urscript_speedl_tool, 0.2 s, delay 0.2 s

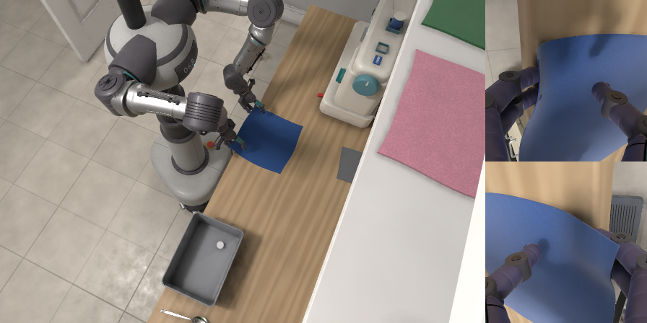R -7 1042 472, 47 85 -22, -78 52 36, 30, tips 0 -21 96, 8 20 97, -8 20 97. L 56 1042 609, 47 86 -21, 78 -52 -36, 31, tips 0 22 96, 8 -21 97, -8 -21 97. Camera 1845, 0 93 37, 100 0 0

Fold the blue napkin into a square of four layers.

speedl(in_tool([-0.002, -0.002, 0.007, 0.00, 0.00, 0.00]), a=5) # right
rq_move(191) # right
set_thumb([0.000, -0.006, 0.005]) # right
set_index([0.000, 0.005, 0.005]) # right
set_middle([0.000, -0.004, 0.005]) # right
speedl(in_tool([0.002, 0.002, 0.007, 0.00, 0.00, 0.00]), a=5) # left
rq_move(192) # left
set_thumb([0.000, 0.002, 0.006]) # left
set_index([0.000, 0.002, 0.002]) # left
set_middle([0.000, 0.001, 0.004]) # left
